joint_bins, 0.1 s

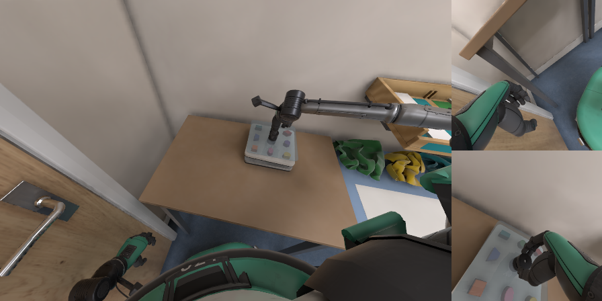R joints 87 74 -101 115 42 -73 93, 481 -350 919, 0 2 -100, 78 -63 -1, 29, tips 15 25 124, 24 67 125, 7 69 126, -10 43 57, -22 42 51. L joints -36 32 -8 108 34 -27 -20, 245 238 644, 0 1 -100, -88 47 1, 40, tips 15 -19 125, 21 -74 125, 4 -74 125, -12 -75 122, -27 -77 109. Torso joints 303. Base. Camera 105 -23 1353, 60 -19 -78, -28 -96 2

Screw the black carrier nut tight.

124 116 134 117 137 105 160 34 128 128 128 128 127 128 128 128 128 128 128 128 128 128 128 128 128 128 128 128 128 128 107 128 128 128 128 128 128 128 128 128 128 128 128 128 128 128 128 128 128 128
